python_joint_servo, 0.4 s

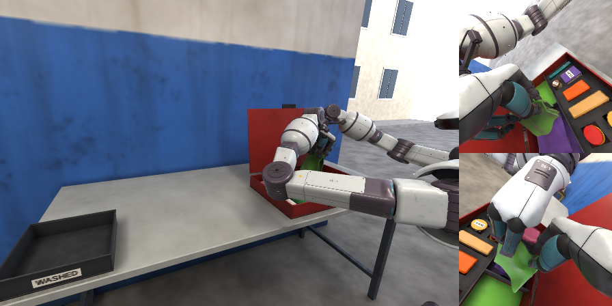R joints 121 26 -60 84 100 -83 -34, 797 27 1032, 7 2 -100, 0 100 2, 3, tips 23 39 155, 31 64 155, 5 61 155. L joints 117 38 -56 104 97 -80 -28, 715 27 1030, 19 -2 -98, 0 100 -2, 4, tips 20 -42 154, 31 -65 155, 6 -68 156. Torso joints 276. Base. Camera -117 974 1361, 87 -40 -28, -41 -91 2
right.servo_j([2.108, 0.456, -1.045, 1.464, 1.739, -1.448, -0.585])
right.gripper.move(0.003)
right.move_thumb(0.023, 0.039, 0.155)
right.move_index(0.031, 0.064, 0.155)
right.move_middle(0.005, 0.061, 0.155)
left.servo_j([2.037, 0.656, -0.978, 1.821, 1.694, -1.403, -0.486])
left.gripper.move(0.004)
left.move_thumb(0.020, -0.042, 0.154)
left.move_index(0.031, -0.065, 0.155)
left.move_middle(0.006, -0.068, 0.156)
torso.move(0.276)
base.move(0.000, 0.000, 0.000)

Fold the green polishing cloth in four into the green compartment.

right.servo_j([2.107, 0.480, -1.029, 1.455, 1.752, -1.470, -0.613])
right.gripper.move(0.000)
right.move_thumb(0.023, 0.066, 0.146)
right.move_index(0.029, 0.048, 0.148)
right.move_middle(0.006, 0.054, 0.151)
left.servo_j([2.053, 0.613, -0.987, 1.799, 1.676, -1.404, -0.464])
left.gripper.move(0.000)
left.move_thumb(0.023, -0.066, 0.146)
left.move_index(0.030, -0.052, 0.150)
left.move_middle(0.006, -0.059, 0.152)
